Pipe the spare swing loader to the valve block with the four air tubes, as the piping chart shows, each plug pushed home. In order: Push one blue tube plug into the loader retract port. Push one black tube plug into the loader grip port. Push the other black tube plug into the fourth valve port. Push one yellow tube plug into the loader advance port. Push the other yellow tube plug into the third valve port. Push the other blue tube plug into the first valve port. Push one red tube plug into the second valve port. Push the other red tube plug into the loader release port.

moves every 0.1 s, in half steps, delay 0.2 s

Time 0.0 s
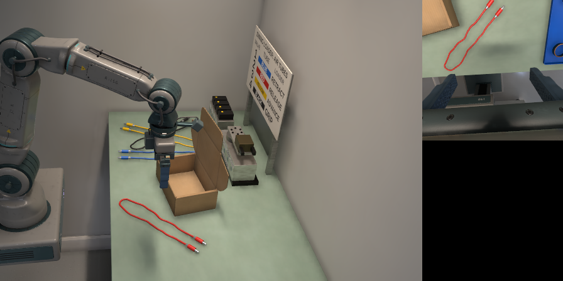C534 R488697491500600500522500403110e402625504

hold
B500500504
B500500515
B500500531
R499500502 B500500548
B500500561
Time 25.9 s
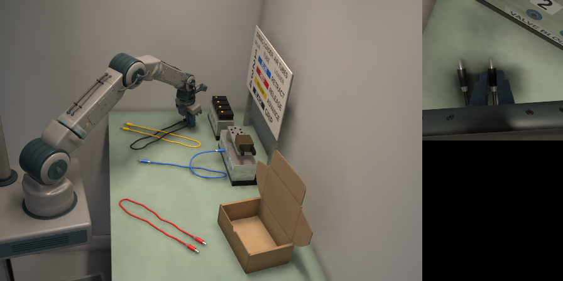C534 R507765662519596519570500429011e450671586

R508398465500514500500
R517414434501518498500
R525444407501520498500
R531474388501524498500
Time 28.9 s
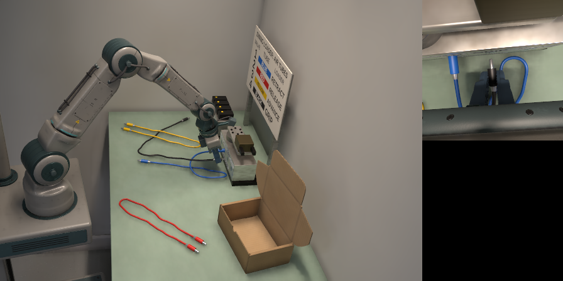C534 R535756590532594506519500402011e453648556

R515500505
R519500506
R522500504
R520500504
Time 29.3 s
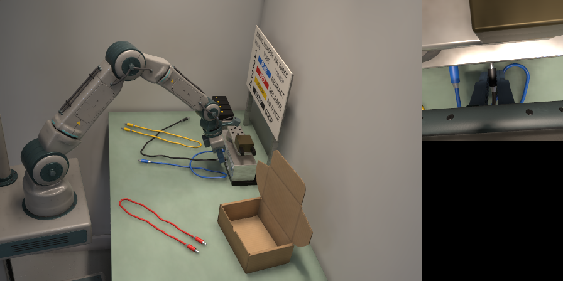C534 R538756590532595506519500402011e455649556

R521502506
R523502507
hold
hold
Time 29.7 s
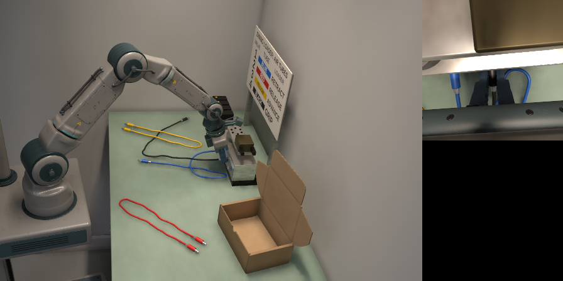C534 R539756590531595506519500402011e456650556

R503502503
R494502500
R492502500
hold
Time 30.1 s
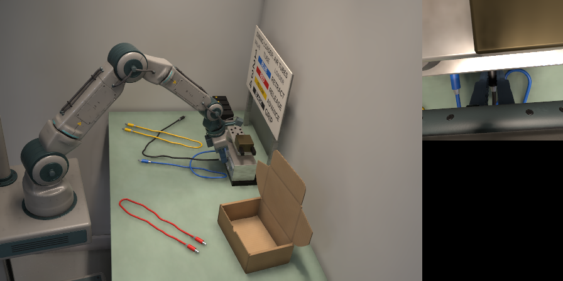C534 R539756590532594506519500402011e456650556

hold
R494500498499500502517
hold
hold
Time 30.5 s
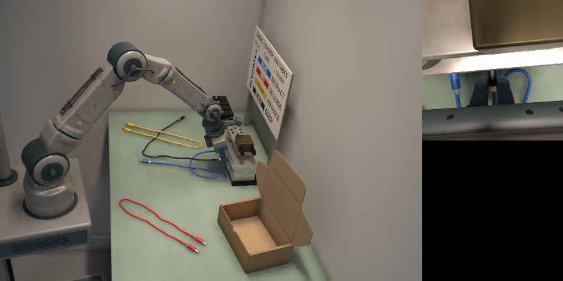C534 R539756590532594507519500402028e455649556

hold
R499496502
R494472505501500498500
R485446516501498498500
R466438546500492500500
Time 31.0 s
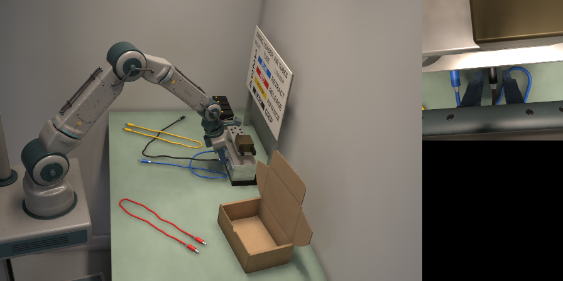C534 R538755590532594507520500402028e454648556

R451450581499484502500
R444474606499476502500
R441492614499474502500
R443502617499470504500
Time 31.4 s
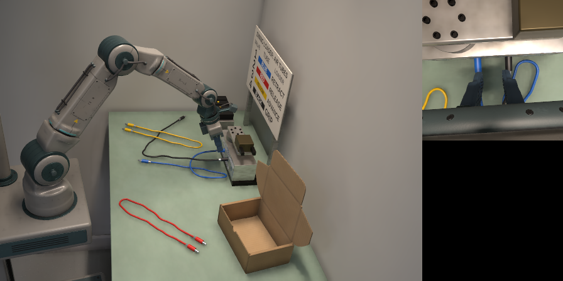C534 R531744602532594509527500404028e447645558

R442504618497468503500
R445504617498466501500
R443504617499466502500
R443502617499466504500
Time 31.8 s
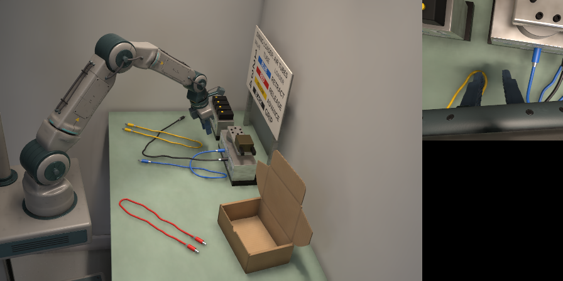C534 R519744626527595514547499412028e445649566

R443502617499466504500
R445504617498468501500
R443508615498470501500
R444524611499472502500
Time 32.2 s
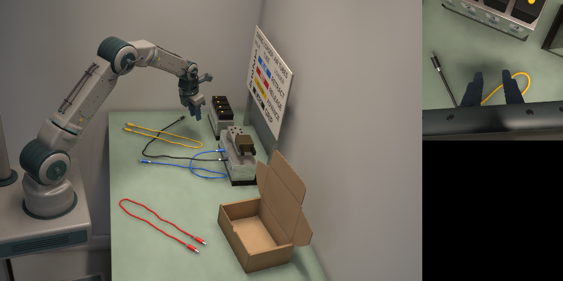C534 R507745650521596519567500426028e446656576

R452540599499478502500
R468548566499484502500
R485546531500492500500
R498528506
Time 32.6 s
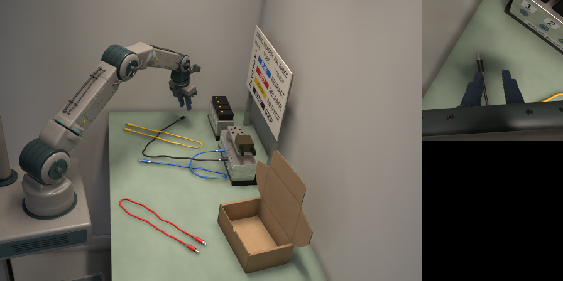C534 R497750671517596521579499439028e446669587

hold
hold
hold
hold
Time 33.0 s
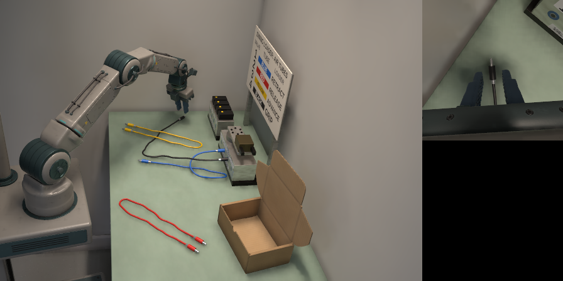C534 R496755673516596521580499440028e446671588

hold
R499512498
R499528498500498500500
R498542499
R498548499
R498542499
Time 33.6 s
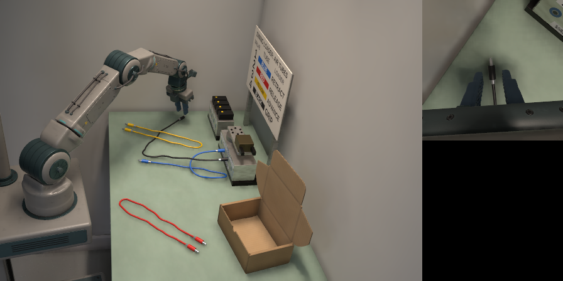C534 R496759673516596521581500441028e447672589

R498528499
R500512500
R501504498502500501472
hold
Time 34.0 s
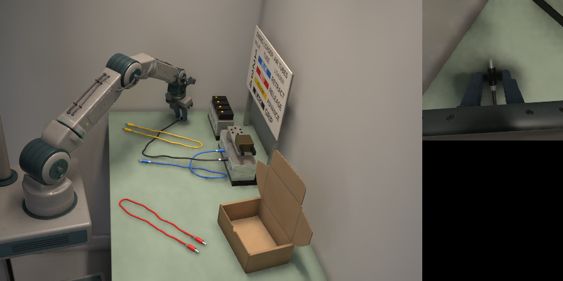C534 R496766673516596521581500441028e447674590

R503504497
hold
hold
hold
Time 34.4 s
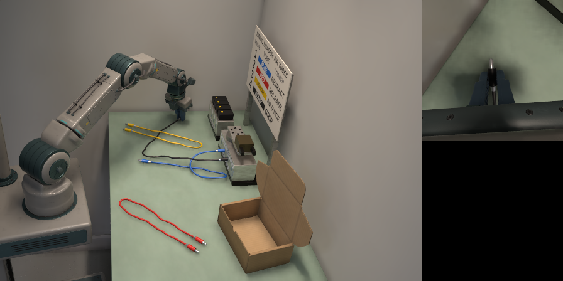C534 R495766673516596522581500441012e447674590

R502476499
R503444497498504499500
R510410488500518500500
R519400472500534500500
R536418448500546500500
